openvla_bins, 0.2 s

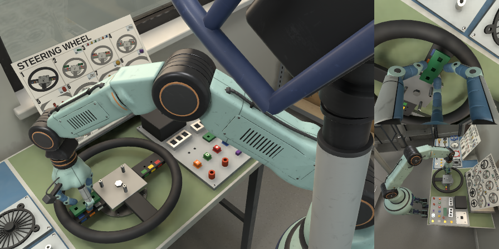R -280 204 919, 9 77 64, -68 -42 60, 34, tips 0 -30 147, 20 13 144, -18 13 144. Base. Camera 823, -5 -73 -68

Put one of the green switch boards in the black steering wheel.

128 129 129 128 128 128 34 128 128 128 128 128 128 128 128 128 128 128 128
